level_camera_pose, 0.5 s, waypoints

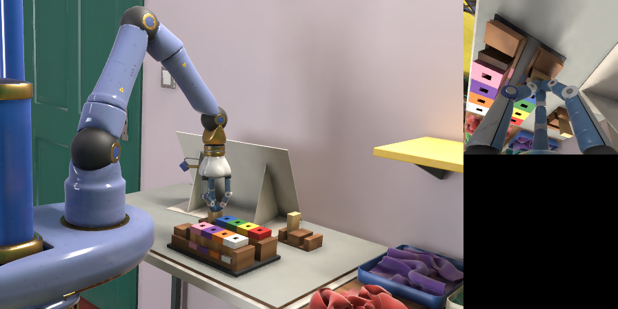R -22 458 1473, 6 100 -5, 67 -1 74, 0, tips 0 -6 146, 6 4 146, -6 4 146. Base. Camera 574, 1 20 98, 100 -6 0
R494614618506600495567499574000t500500500i500500500m500500500 B500500500

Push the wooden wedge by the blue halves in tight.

R494619618506600495567500574000t500499498i496498499m504495498
